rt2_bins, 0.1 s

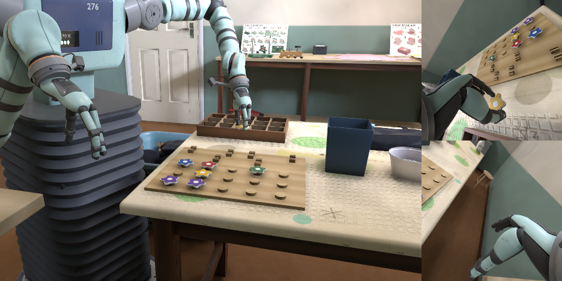R 419 -196 171, 0 0 -100, 100 0 0, 81, tips 13 -10 103, 18 89 104, 3 89 105. L 362 364 66, 0 0 -100, -87 49 0, 22, tips 13 -15 105, 13 -61 106, 6 -38 53. Base. Camera 936 -476 364, -61 73 -32, 77 64 0

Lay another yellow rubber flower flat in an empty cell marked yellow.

0 128 128 128 128 128 128 0 128 128 128 128 128 128 128 128 128 122 140 128 128 127 132 234 128 127 127 128 128 128 128 128 128 128 128 128
